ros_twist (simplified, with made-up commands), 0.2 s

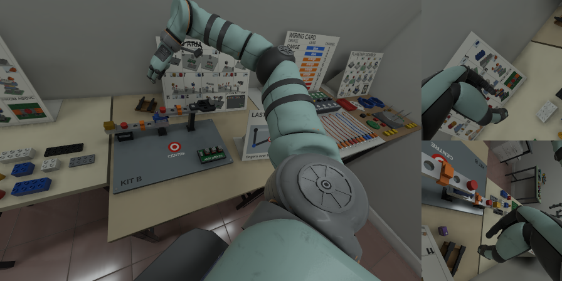R 630 -277 979, 44 4 -90, -35 93 -13, 8, tips 13 25 104, 13 53 105, 6 37 63. L 688 190 1056, 3 0 -100, -88 48 -3, 18, tips 13 -18 104, 13 -61 105, 5 -37 62. Base. Head -44 41. Camera 180 -59 1262, 37 -52 -77, -67 -72 17

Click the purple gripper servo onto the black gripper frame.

right_twist: {linear: {x: 0.008, y: 0.033, z: 0.022}, angular: {x: 0.39, y: 0.56, z: -1.01}}
right_gripper: {position: 0.008}
right_thumb: {thumb_x: 0.000, thumb_y: 0.000, thumb_z: 0.000}
right_index: {index_x: 0.000, index_y: 0.000, index_z: 0.000}
right_middle: {middle_x: 0.000, middle_y: 0.000, middle_z: 0.000}
left_twist: {linear: {x: 0.000, y: 0.000, z: 0.000}, angular: {x: 0.00, y: 0.00, z: 0.00}}
left_gripper: {position: 0.018}
left_thumb: {thumb_x: 0.000, thumb_y: 0.000, thumb_z: 0.000}
left_index: {index_x: 0.000, index_y: 0.000, index_z: 0.000}
left_middle: {middle_x: 0.000, middle_y: 0.000, middle_z: 0.000}
cmd_vel: {linear: {x: 0.000, y: 0.000}, angular: {z: 0.00}}
head: {pan: 0.00, tilt: 0.00}
